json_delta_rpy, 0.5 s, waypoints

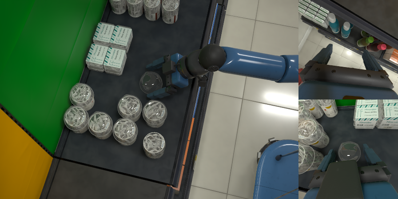R 776 -49 23, 74 20 -64, 26 -96 0, 90. L 505 649 54, 47 12 -87, 30 -95 3, 94. Camera 636 446 1101, 11 -37 -92, -97 -24 -2

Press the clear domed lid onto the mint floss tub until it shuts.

{"right": {"position": {"x": 0.1, "y": 0.2, "z": 0.0}, "grip": 0.62}, "left": {"position": {"x": 0.0, "y": -0.1, "z": 0.1}}}
